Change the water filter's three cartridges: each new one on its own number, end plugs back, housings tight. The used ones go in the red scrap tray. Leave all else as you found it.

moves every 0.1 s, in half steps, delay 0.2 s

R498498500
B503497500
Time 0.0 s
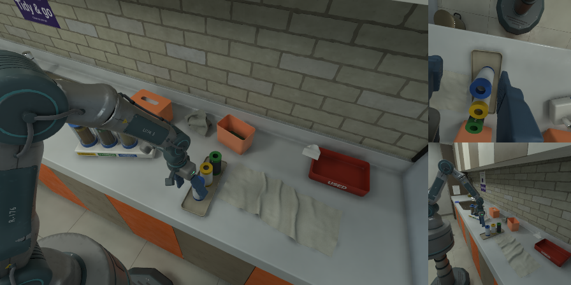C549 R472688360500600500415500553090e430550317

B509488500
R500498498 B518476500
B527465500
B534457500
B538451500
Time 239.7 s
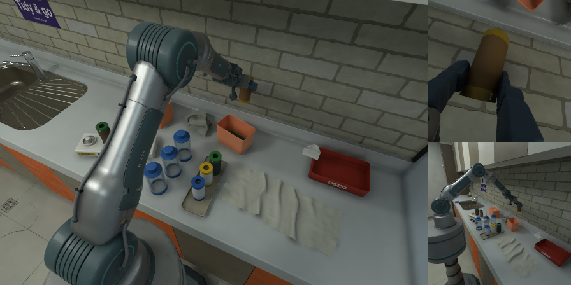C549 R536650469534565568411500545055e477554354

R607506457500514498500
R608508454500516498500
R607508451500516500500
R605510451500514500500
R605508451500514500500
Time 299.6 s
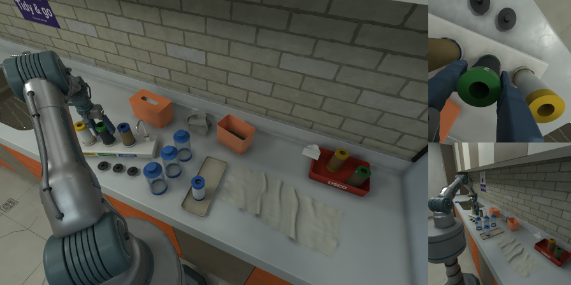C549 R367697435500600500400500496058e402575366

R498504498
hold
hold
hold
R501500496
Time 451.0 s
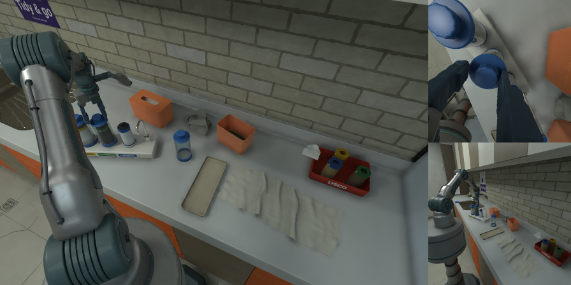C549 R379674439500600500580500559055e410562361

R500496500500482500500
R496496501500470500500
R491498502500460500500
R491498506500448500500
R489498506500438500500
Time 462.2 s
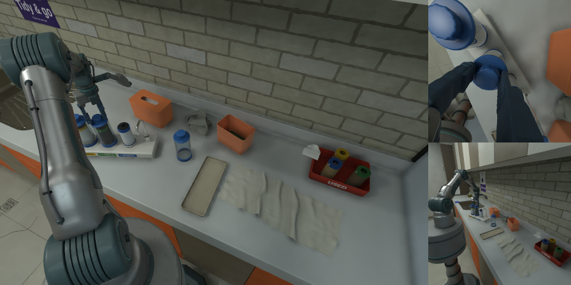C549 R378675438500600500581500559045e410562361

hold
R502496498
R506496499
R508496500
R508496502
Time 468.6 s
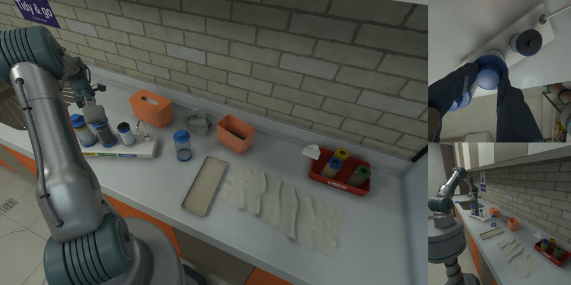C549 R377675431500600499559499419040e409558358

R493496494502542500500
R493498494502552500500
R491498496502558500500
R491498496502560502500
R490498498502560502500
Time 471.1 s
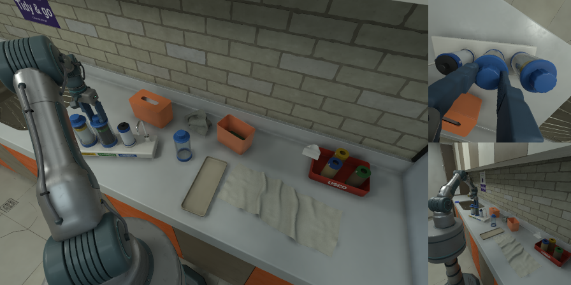C549 R369675436499600500404499529040e406564361

R509498506500560498500
R509498506500560498500
R511498504500560498500
R511498504500560498500
R512498503500562498500
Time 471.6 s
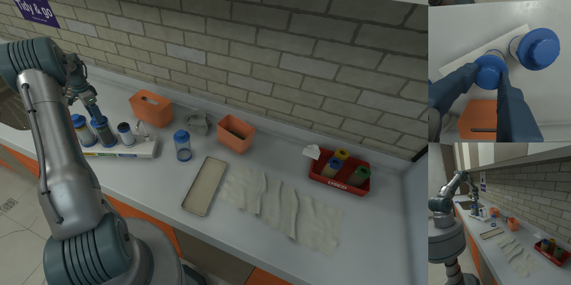C549 R371675439499600500433499574040e406565362

R514498501500562498500
R512496501498560498500
R513496499498560498500
R513498497498560498500
R513498495498560498500
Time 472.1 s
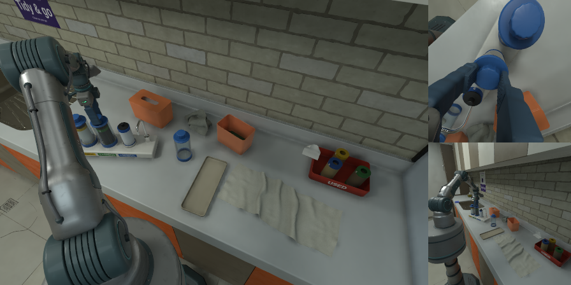C549 R373675440499600501480499598040e407565362

R513498495498560500500
R512498492498562500500
R512498492498562500500
R512498492498560500500
R510498492498554500500
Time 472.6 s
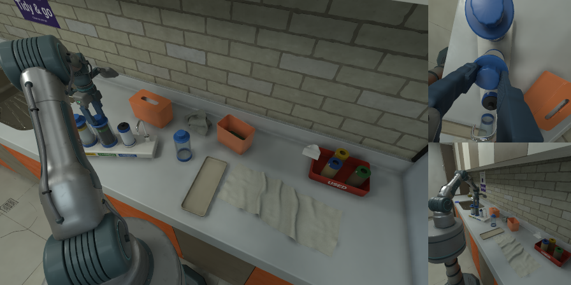C549 R376675440500600501533499594040e409564362

R508498491498548500500
R506498491498540500500
R506496491498532500500
R504496493498524500500
R504496493498518500500
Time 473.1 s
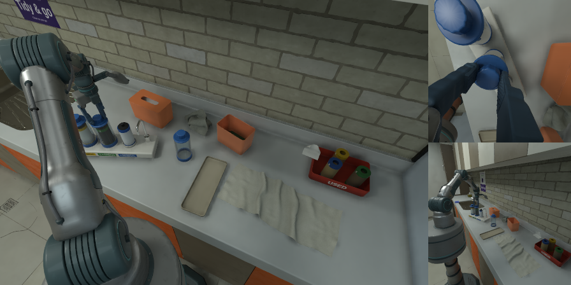C549 R378675439500600501572499570040e410563362

hold
hold
R501496496500500502500
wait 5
R501494494
hold
hold
R501494494500500500515
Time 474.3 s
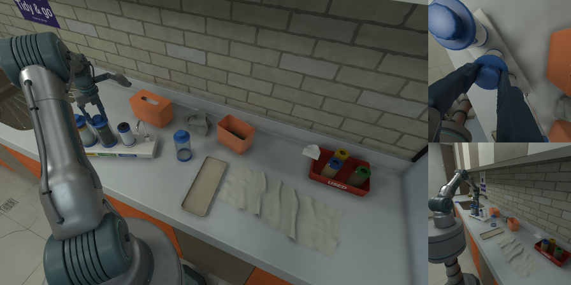C549 R378675438501600500581499559040e410562361

R501494494500500500506
hold
hold
hold
hold
R500498498500500502510
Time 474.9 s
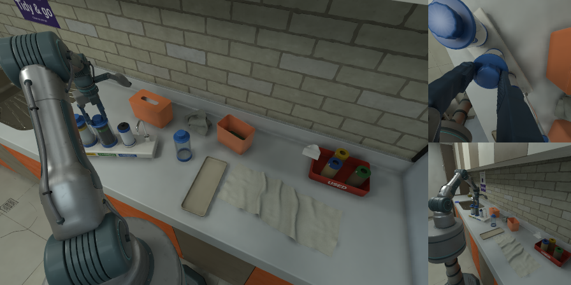C549 R379675438501600500581499559046e410562361

hold
hold
hold
R503498497
R504498499
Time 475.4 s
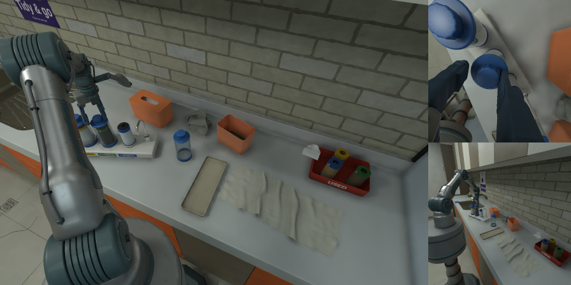C549 R379675438500600500581500559056e410562361

R506498499
R508496502
R508496502500498500500
R504496501500492500500
R500496502500482500500
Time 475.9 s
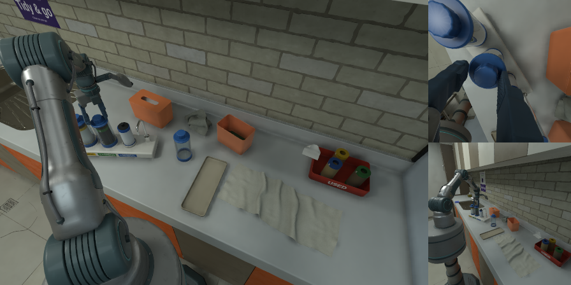C549 R380675439500600500580500559056e410562362

R495496503500470500500
R493496505500460500500
R491498504502448500500
R489498504502438500500
R487496503502428500500
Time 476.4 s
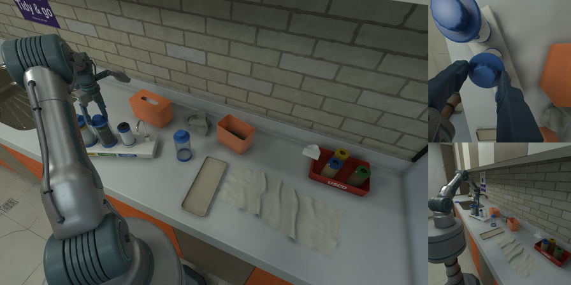C549 R379675440500600499564500577056e410564363

R483496503500420500500
R481496502500418500500
R482498500500418500500
R483498494502418500500
R482496490502416502500
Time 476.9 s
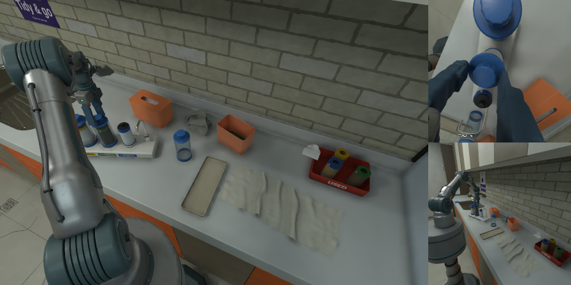C549 R375675442501600500504500600056e408566363

R482496488500416502500
R483496486500416500500
R485498485500418500500
R487498483500418500500
R492498482500418502500
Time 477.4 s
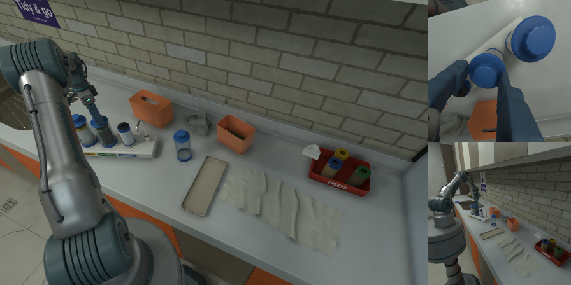C549 R370675440500600500435500576056e406567363

R492496480500416502500
R494496478500416500500
R496496479500418500500
R501498478500418500500
R503496478500418500500
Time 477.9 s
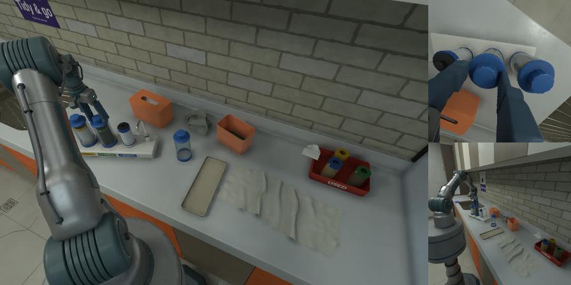C549 R368675436500600500402500520056e405564361

R507498477500416500500
R509496479498418500500
R512496482498418500500
R514496483498418500500
R516496483500416500500
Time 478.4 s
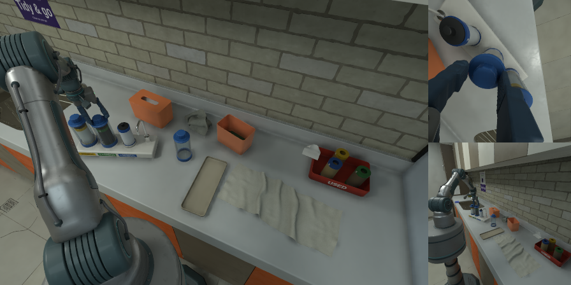C549 R369675431500600500417500444056e405561358

R517496485500416500500
R519498488500418500500
R521498490500418500500
R520498494500418500500
R519496496500418498500
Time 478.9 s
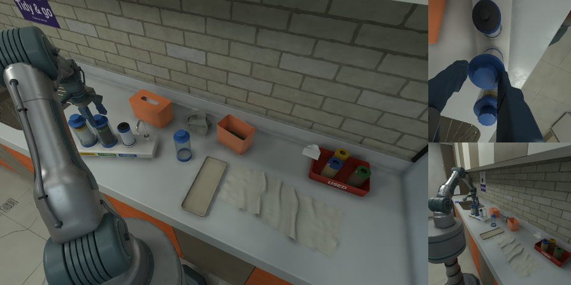C549 R373675428499600500476500403056e407558357

R519496498500424498500
R516496501500430498500
R514496501500442500500
R512498501500452500500
R508496500500464500500
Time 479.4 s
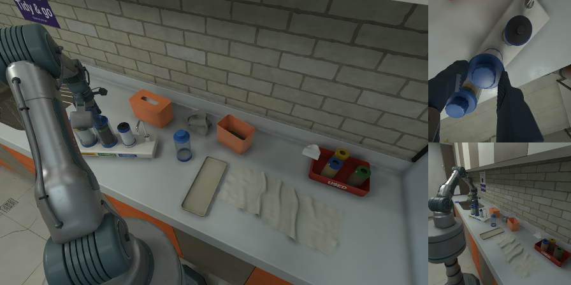C549 R377675429500600500542500409056e409556356

R506496501500474500503
R502496502500486500500
R498498502500496498494
R496498501
R496498501500500500488
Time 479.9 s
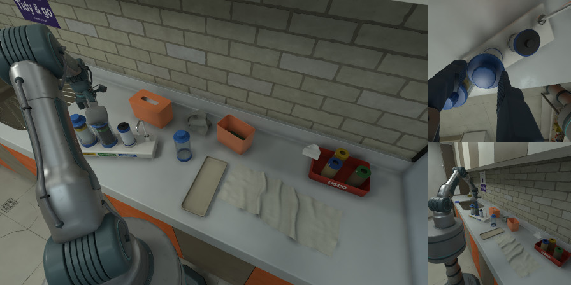C549 R379675430500600499563500422059e410557357

R498496502
R498496502502500500493
hold
R501496496500502500490
R501496496500500500490
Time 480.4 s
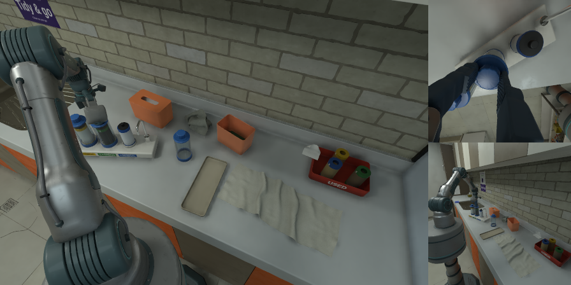C549 R377675431500600500563500422041e410558358

R501496496500500500490
hold
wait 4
R501496494500506500500
R499496494500514500500
R499496494500522500500
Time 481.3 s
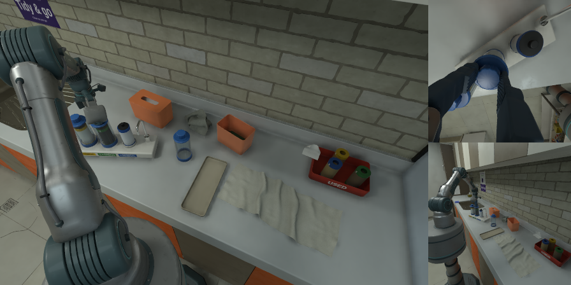C549 R377675431500600500562500422040e409558358

R497496493500528500500
R495496493500536500500
R493496492500544500500
R493496494500552500500
R491496494500558500500
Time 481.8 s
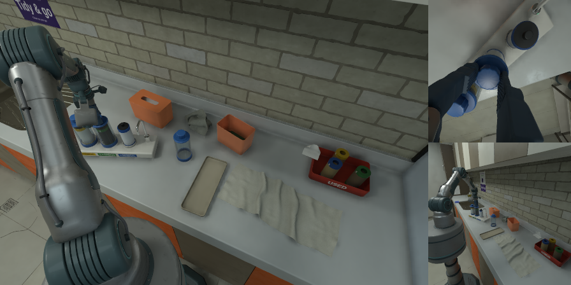C549 R376675430500600500542500409040e409558357

R491496494500560500500
R491496496500562502500
R490496498502562502500
R490496498502562500500
R492496500502562500500
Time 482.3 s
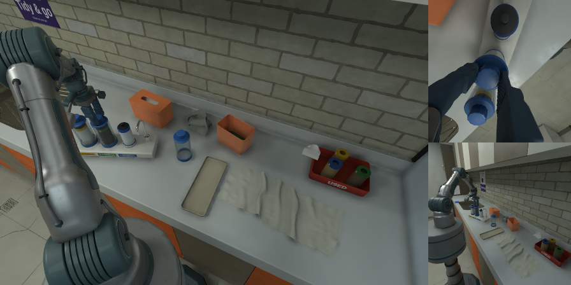C549 R374675430500600499491499400040e408558357

R492498500502562500500
R491498502502560500500
R493498503502560500500
R493498505502562500500
R495496505502562500500
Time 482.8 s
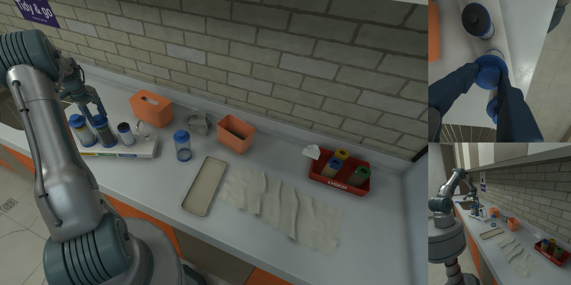C549 R371675431500600499441500419040e406560358

R497496505502562500500
R497496505502562500500
R499496506502562500500
R499496506502562500500
R501496506502562500500
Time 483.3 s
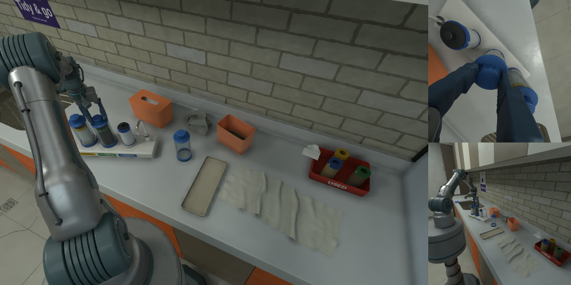C549 R370675433500600499408499462040e406561359

R501498506502562500500
R503498507502560498500
R505498507500560498500
R505498507500562498500
R507498506500562498500
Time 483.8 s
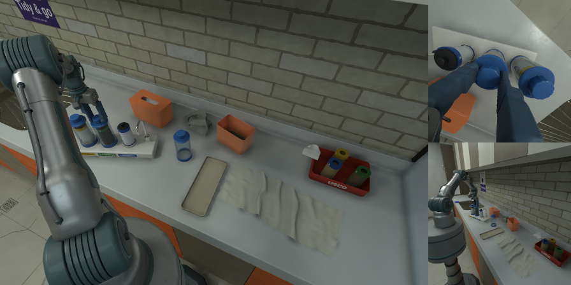C549 R369675436499600500401499515040e405563360

R507498506500562498500
R507498504500562498500
R509498504500558498500
R510496502500556498500
R510496500500550498500
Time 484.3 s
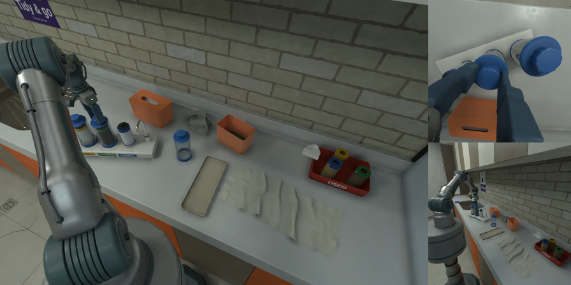C549 R370675438499600500423499564040e406565362

R510496500500546498500
R508496500500540498500
R509496498500538498500
R509496498500534498500
R509496496500530498500
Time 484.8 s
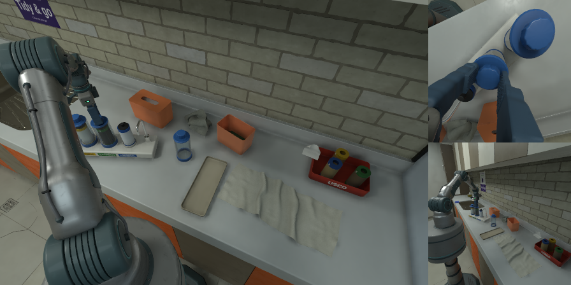C549 R372675439499600500455499589040e407565362

R507496495500526498500
R507496495500524498500
R505496495500522498500
R506498493498522498500
R505498495498522500500
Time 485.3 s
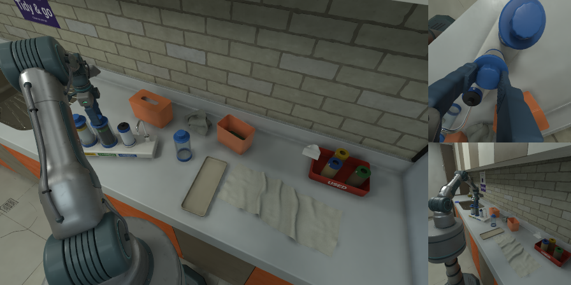C549 R373675440499600501476499597040e407565362

R507498495498520500500
R508498493498518500500
R506498493498516498500
R506498493
hold
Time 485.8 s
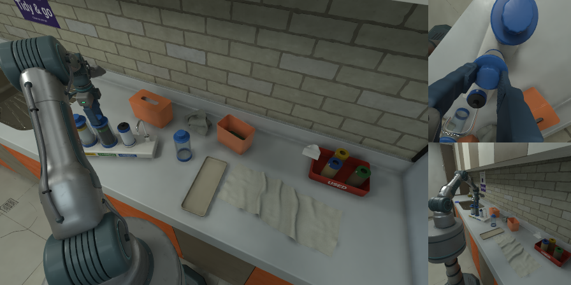C549 R374675440499600501490499599041e408565362

hold
R504498493498504498515
R504498493498504498508
hold
hold
R504498493498500500500
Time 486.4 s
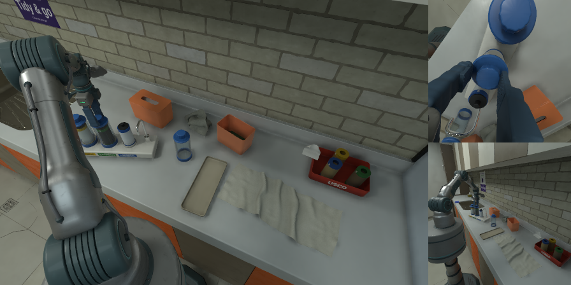C549 R374675440500600501493499600056e408565362

hold
R503498495498500500508
R501496494
R501496496
hold
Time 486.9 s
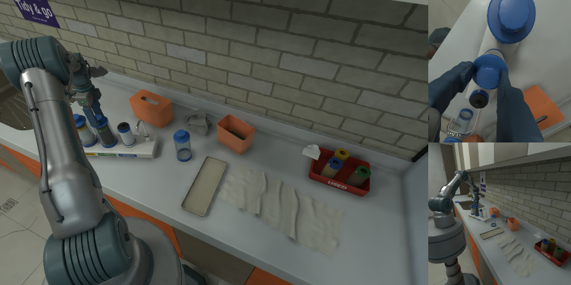C549 R374675440500600500494500600048e408565362

R500496498500498500500
R500496500
R502496502
hold
hold
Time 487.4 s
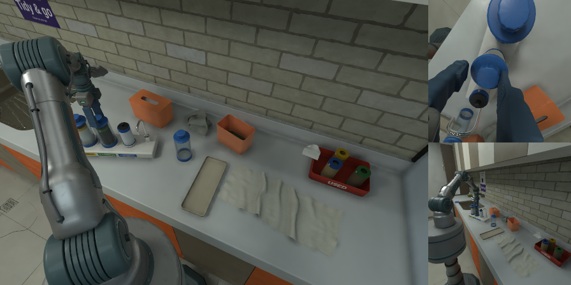C549 R374675440500600500494500600056e408566363

hold
R499486496
R501476496
R500460498
R503450497500498500500
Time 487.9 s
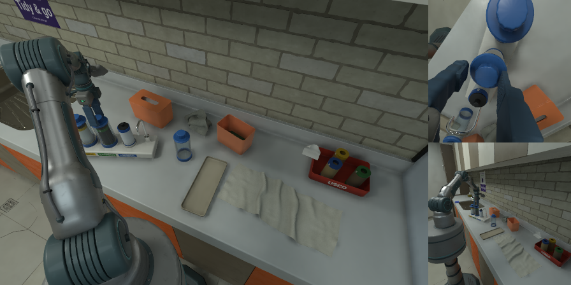C549 R374674441500600500494500600056e408566363

R509444494500492500500
R521448490500484500500
R533464489500476500500
R544482487500468500500
R550494486500464500500
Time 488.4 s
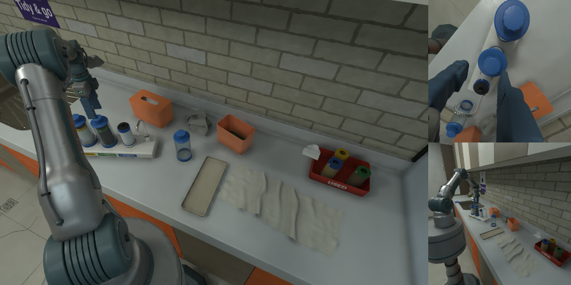C549 R377663440500600500486500599056e410560360

R552496485500462500500
R552496485500464500500
R553498483500464500500
R552498485500464500500
R552498485500462500500
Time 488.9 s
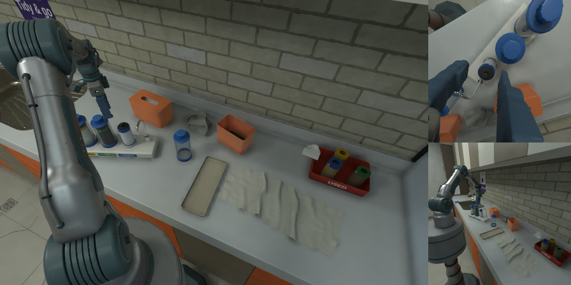C549 R389662437500600500456500590056e416554357

R550496484500462498500
R550498484500464498500
R550498484500464500500
R552496485500464500500
R552496485500462500500
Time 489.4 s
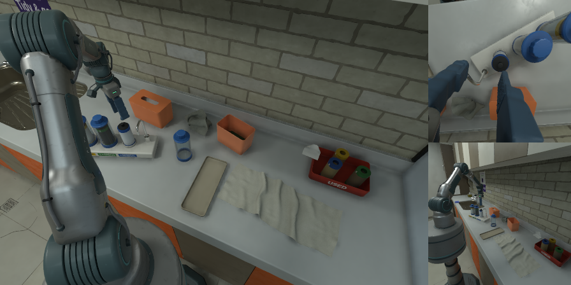C549 R402662434500600501429500571056e422549355

R552496485498462500504
R550496486498464500500
R550498486500464500500
R550500484500464498500
R551500482500464498497
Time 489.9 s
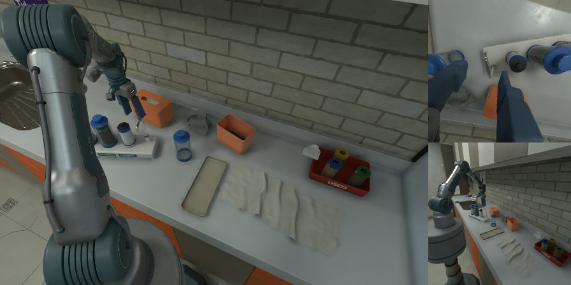C549 R415662432500600500410500544060e429546353

R553500483500462500500
R555502483500462500500
R557502483500464500500
R555502483500464500500
R555504481500464500500
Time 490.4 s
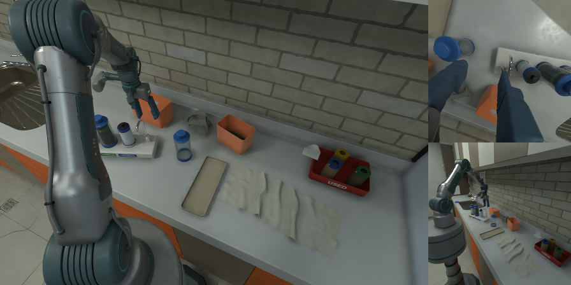C549 R428663428500600500401500512058e435543351

R555506481500462498500
R558508480498462498500
R558508480498464500500
R559508482500464500500
R559508482500464500500
